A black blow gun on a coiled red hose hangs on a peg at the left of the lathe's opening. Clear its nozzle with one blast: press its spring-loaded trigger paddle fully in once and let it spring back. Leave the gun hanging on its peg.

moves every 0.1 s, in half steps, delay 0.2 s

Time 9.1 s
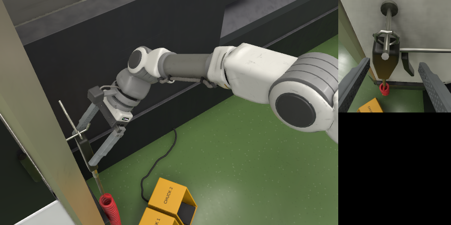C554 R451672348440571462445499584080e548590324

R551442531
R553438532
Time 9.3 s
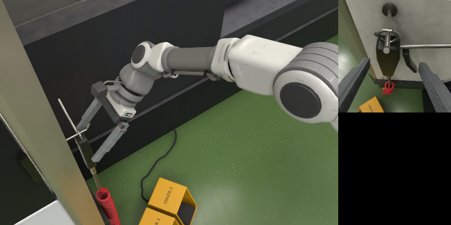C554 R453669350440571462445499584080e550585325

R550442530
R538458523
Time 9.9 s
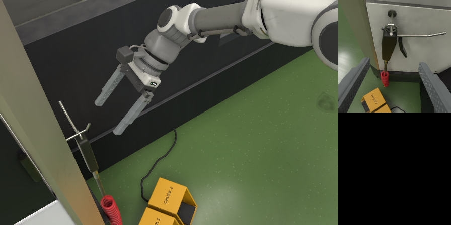C554 R466655358440571462445499584080e557567330

hold
hold
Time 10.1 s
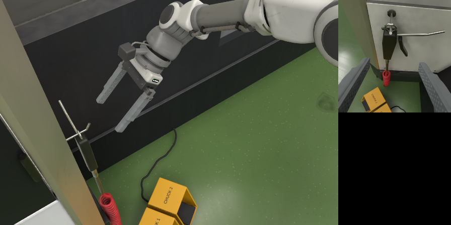C554 R467654358440571462445499584080e558566330

hold
hold
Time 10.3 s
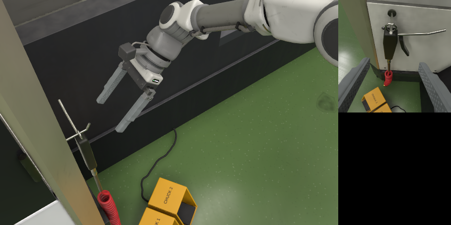C554 R467654358440571462445499583080e558566330

hold
hold
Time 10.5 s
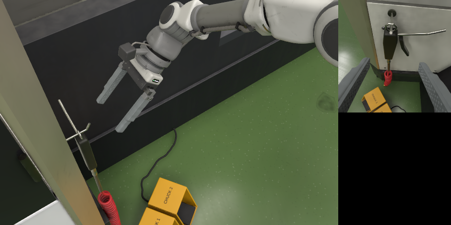C554 R467654358440571462445499583080e558566330

hold
hold
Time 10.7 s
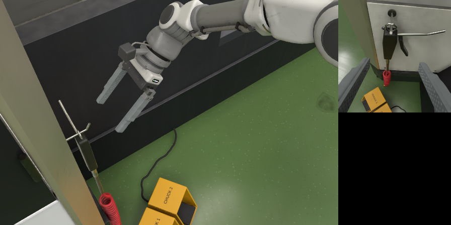C554 R467654358440571462445499583080e558566330

hold
hold
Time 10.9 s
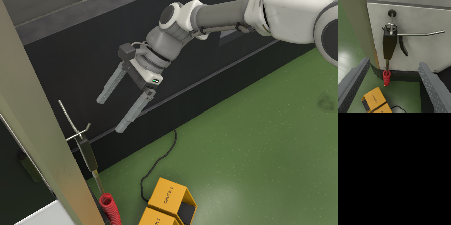C554 R467654358440571462445499583080e557566330

hold
hold
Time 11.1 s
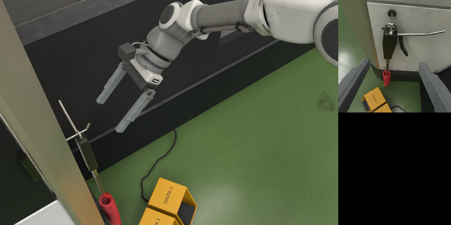C554 R467654358440571462445499583080e557566330

hold
hold
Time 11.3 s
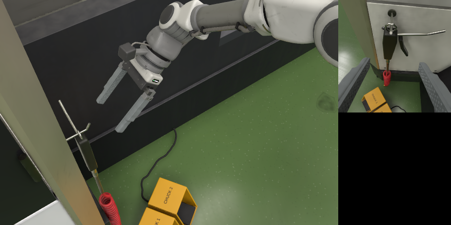C554 R467654358440571462445499583080e557566330

hold
hold
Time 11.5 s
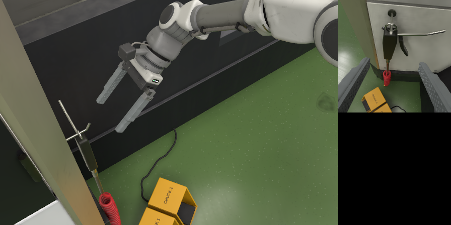C554 R467654358440571462445499583080e557566330

done
